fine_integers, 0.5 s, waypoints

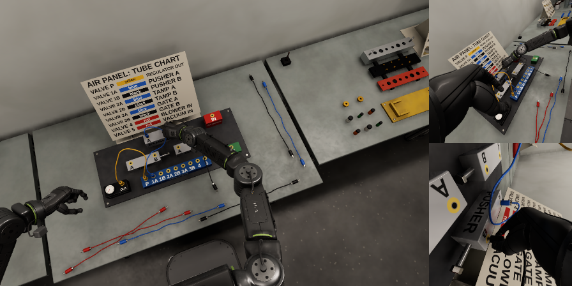R 717 -95 85, 70 -7 -71, 17 98 7, 3, tips 11 29 104, 13 50 106, 6 38 53, -8 36 47, -18 35 43. L 433 219 379, -24 -35 -91, -82 57 0, 14, tips 12 -21 105, 13 -58 105, 5 -37 62, -8 -34 55, -18 -33 50. Base. Camera 186 -123 1220, 33 -11 -94, -34 -94 -1
71749,-9546,8517,2407,23543,45,283,1115,2854,10450,1294,5018,10624,564,3776,5266,-828,3580,4721,-1836,3533,4306,43251,21882,37921,12711,-24328,2824,1395,1230,-2054,10452,1262,-5764,10544,541,-3653,6205,-829,-3381,5548,-1836,-3264,5024,0,0,0

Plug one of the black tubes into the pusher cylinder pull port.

71749,-9546,8517,2400,23559,35,756,1141,2458,10469,1293,5371,10644,558,3803,5328,-838,3589,4795,-1809,3539,4302,43297,21846,37917,12711,-24327,2819,1397,1236,-2031,10457,1243,-5787,10545,529,-3628,6160,-829,-3382,5559,-1789,-3263,4941,-40,-23,-4
